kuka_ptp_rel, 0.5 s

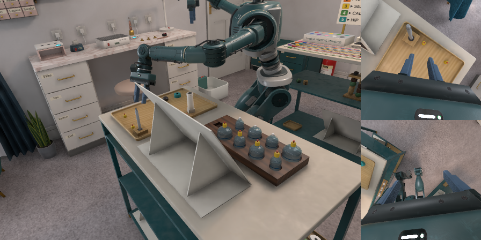R joints 113 52 -77 105 -67 115 -120, 389 -235 337, 0 0 -100, 0 -100 0, 110. L joints 82 59 -82 78 -119 88 -96, 555 482 120, 18 38 -91, 90 -43 0, 35. Torso joints 335. Base. Camera 185 1397 558, 18 -85 -50, -98 -16 -9

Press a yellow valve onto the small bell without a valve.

L: PTP_REL {A1 -1.18, A2 -21.23, A3 -1.75, A4 -28.25, A5 -4.32, A6 -10.09, A7 -9.12}
